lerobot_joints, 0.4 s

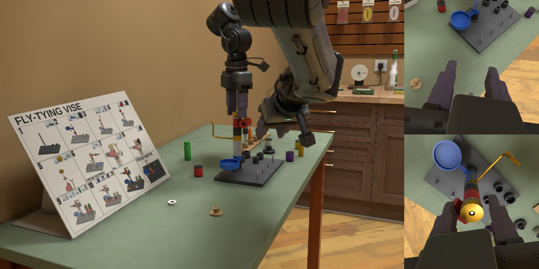R joints 43 45 -78 116 -84 -38 111, 301 -191 198, 0 -1 -100, 70 -71 0, 45. L joints 19 53 -108 125 29 -26 18, 174 36 199, 38 -67 -64, -87 -49 0, 42. Torso joints 707. Base. Camera 58 954 424, 29 -93 -24, -96 -29 -3
{"right_j1.pos": 43.5, "right_j2.pos": 44.8, "right_j3.pos": -77.9, "right_j4.pos": 116.2, "right_j5.pos": -83.6, "right_j6.pos": -38.4, "right_j7.pos": 111.3, "right_grip.pos": 48, "left_j1.pos": 18.7, "left_j2.pos": 52.7, "left_j3.pos": -107.6, "left_j4.pos": 124.7, "left_j5.pos": 29.5, "left_j6.pos": -25.7, "left_j7.pos": 17.7, "left_grip.pos": 44, "t1.pos": 706.8, "forward.pos": 0.0, "left.pos": 0.0, "turn_left.pos": 0.0}

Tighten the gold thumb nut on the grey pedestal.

{"right_j1.pos": 44.6, "right_j2.pos": 45.6, "right_j3.pos": -79.5, "right_j4.pos": 116.6, "right_j5.pos": -81.9, "right_j6.pos": -37.6, "right_j7.pos": 82.5, "right_grip.pos": 48, "left_j1.pos": 18.7, "left_j2.pos": 52.6, "left_j3.pos": -107.6, "left_j4.pos": 124.7, "left_j5.pos": 29.5, "left_j6.pos": -25.7, "left_j7.pos": 17.7, "left_grip.pos": 44, "t1.pos": 706.8, "forward.pos": 0.0, "left.pos": 0.0, "turn_left.pos": 0.0}
